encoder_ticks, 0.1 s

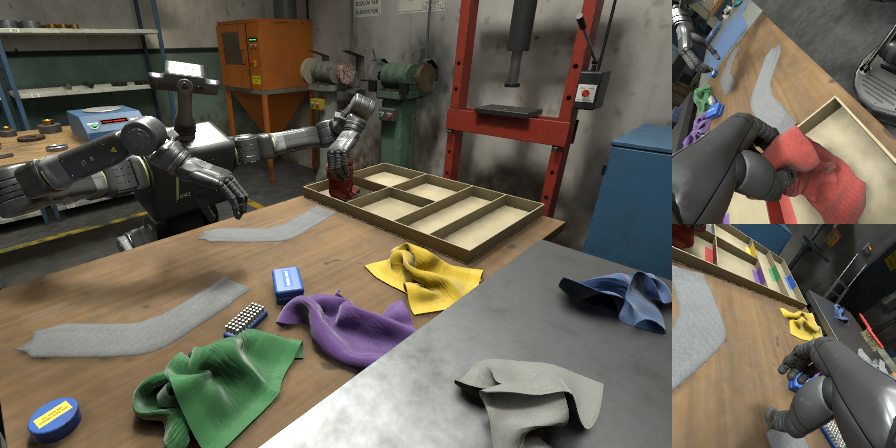R joints 130 51 -83 97 106 -65 0, 590 -151 934, 9 10 -99, 63 76 14, 45, tips 15 16 124, 21 77 126, 4 77 126, -13 78 122, -28 80 109. L joints 119 71 -72 95 126 -94 -61, 489 326 889, 11 2 -99, 5 100 3, 8, tips 17 -37 123, 22 -61 126, 4 -59 126, -13 -55 122, -27 -54 109. Torso joints 79. Base. Camera 1329 -550 1272, -64 65 -42, 72 70 -2
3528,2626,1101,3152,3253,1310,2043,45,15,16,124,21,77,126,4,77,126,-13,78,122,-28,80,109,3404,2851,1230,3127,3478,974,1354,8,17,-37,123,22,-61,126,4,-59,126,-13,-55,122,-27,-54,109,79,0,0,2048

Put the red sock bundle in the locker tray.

3529,2626,1102,3152,3253,1309,2043,46,15,17,125,21,77,126,4,76,125,-12,78,122,-28,79,109,3423,2852,1188,3153,3479,1005,1361,0,19,-65,110,20,-41,118,4,-50,121,-12,-53,122,-27,-54,109,79,0,0,2048
